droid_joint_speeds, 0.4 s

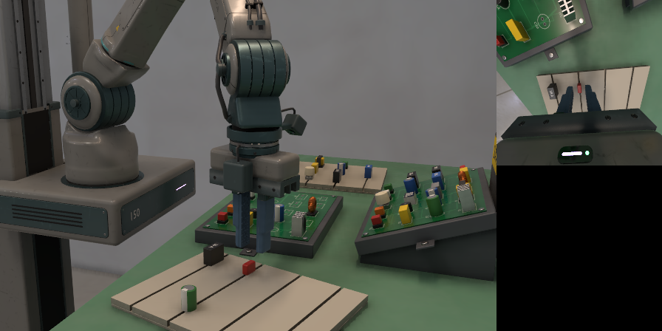R joints 8 36 -35 102 26 50 52, 481 -285 57, 0 0 -100, 96 -28 0, 23. Torso joints 440. Camera 699 -937 327, -32 92 -24, 94 33 1

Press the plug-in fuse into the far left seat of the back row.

[0.07, 0.08, 0.04, 0.01, 0.05, -0.08, -0.07, 0.79, 0.000]
